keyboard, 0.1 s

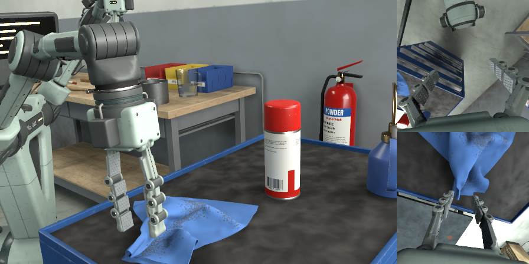R -98 267 515, 7 100 -6, 85 -9 -52, 46. L -221 87 1152, 0 100 0, -4 0 100, 116. Camera 331, -2 27 96, 100 6 0

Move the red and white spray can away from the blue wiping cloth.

-
